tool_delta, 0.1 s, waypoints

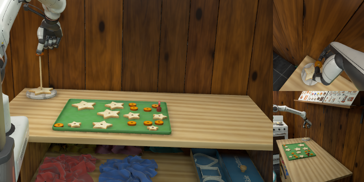R -456 370 1743, -25 96 -12, -11 10 99, 15, tips 24 40 155, 25 90 156, 9 63 93, -14 60 82, -31 58 75. Base. Camera 573, 1 29 96, 100 -3 0

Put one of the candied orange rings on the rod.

R497501507500500500485t500503499i500497499m500500499r500500499l500500500 B501500500
